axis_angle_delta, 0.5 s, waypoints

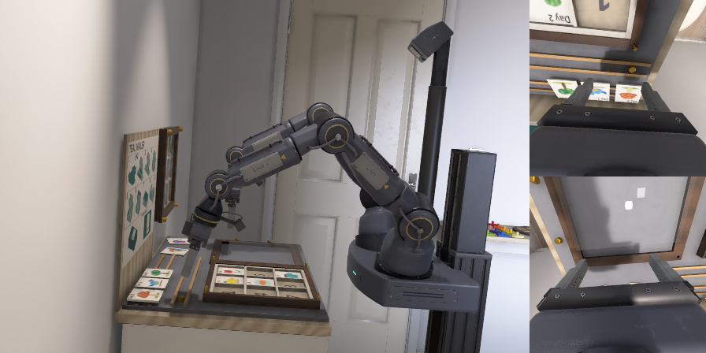R 565 -197 958, 0 0 -100, -1 100 0, 110. L 653 288 933, 28 0 -96, 0 100 0, 86. Base. Camera 521 1636 1332, -3 -99 -11, -100 2 8

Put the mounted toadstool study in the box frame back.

right rotation: 0.91 0.42 -0.02 0.1
left position: 6.9 3.7 -2.6; rotation: 0.00 -1.00 -0.01 4.8
base: 0.0 0.0 0.0
